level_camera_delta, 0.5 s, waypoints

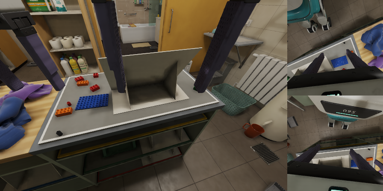R 31 109 150, 0 100 0, -100 0 0, 128. L -260 151 207, 0 100 0, -100 0 1, 96. Base. Head 0 42. Camera 425, 0 67 74, 100 0 0

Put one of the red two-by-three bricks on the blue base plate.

R500500500 L457598667500556501459
